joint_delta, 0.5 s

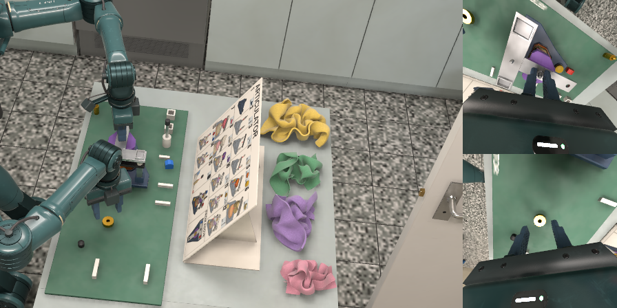R joints 84 40 -87 104 -94 91 -56, 446 -147 67, 0 1 -100, 86 50 0, 46. L joints 95 24 -88 96 -85 94 -92, 450 55 133, 0 0 -100, -26 96 0, 14. Torso joints 381. Base. Camera 672 -1226 1543, 4 66 -75, 99 6 10

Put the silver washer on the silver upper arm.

R500500500499500500500500 L497500498500497498500486 B500500500
